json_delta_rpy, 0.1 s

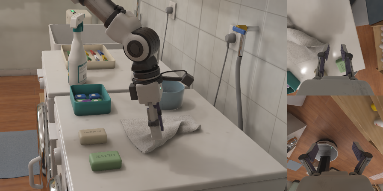R 679 -247 9, 0 0 -100, 0 -100 0, 96. L 628 528 94, 23 8 -97, 35 -94 1, 35. Camera 948 -196 502, -42 83 -37, 88 47 6

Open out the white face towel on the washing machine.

{"left": {"position": {"x": 0.1, "y": -1.1, "z": 0.9}, "rotation": {"roll": 0.0, "pitch": 0.3, "yaw": 1.4}}}
